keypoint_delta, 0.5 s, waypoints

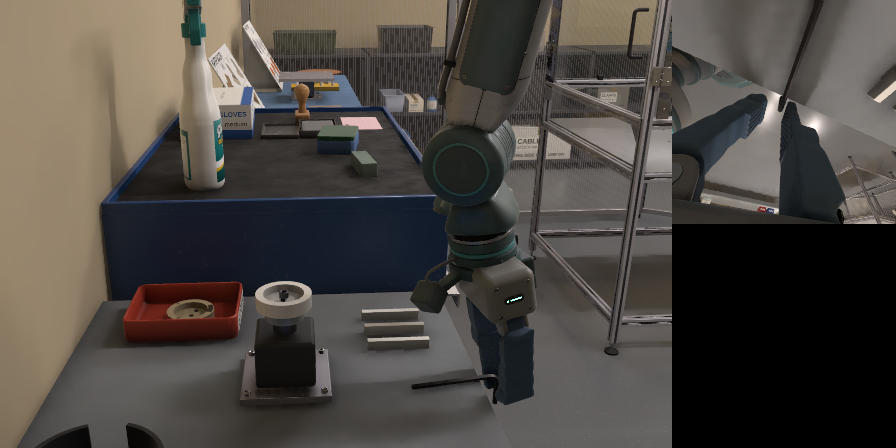R 172 395 620, 20 98 5, -22 0 98, 23. Camera 392, 0 34 94, 100 0 0

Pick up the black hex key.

R502503496498501499499501499
